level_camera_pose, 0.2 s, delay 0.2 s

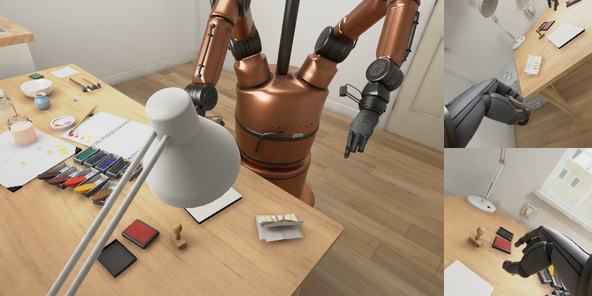R -109 485 558, 3 91 -42, -74 -26 -62, 21, tips 13 16 104, 13 63 105, 5 37 63, -8 34 56. L 352 460 641, -8 100 -5, 49 8 87, 9, tips 12 -24 105, 13 -55 106, 5 -36 62, -8 -34 55. Camera 594, 2 58 81, 100 -3 0
R473621390503591458426474438021t500500500i500500500m500500500r500500500 L588615410492600495549508587009t500500500i500500500m500500500r500500500

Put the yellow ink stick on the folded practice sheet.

R463621393496587451410475463022r500500499 Li500501499
